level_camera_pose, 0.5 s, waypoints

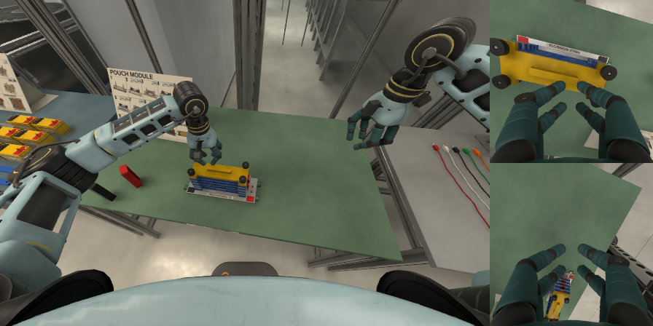R 315 327 310, 0 100 0, 18 0 -98, 16, tips 19 -15 131, 19 17 131, -19 17 131, -19 -17 131. L -126 447 339, 0 100 -1, -100 0 -5, 15, tips 19 15 131, 19 -16 131, -19 -15 131, -19 15 131. Base. Head 0 54. Camera 623, 0 81 58, 100 0 0
R579582327500600500518500402016t500500500i500500500m500500500r500500500 L468612335500600499400500495015t500500500i500500500m500500500r500500500 B500500500 E500500

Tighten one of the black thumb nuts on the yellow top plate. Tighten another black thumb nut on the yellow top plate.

R564588326500600500580500440013t500501499i500498500m500498500r500502500 L455614342499600500403499475015t500501501
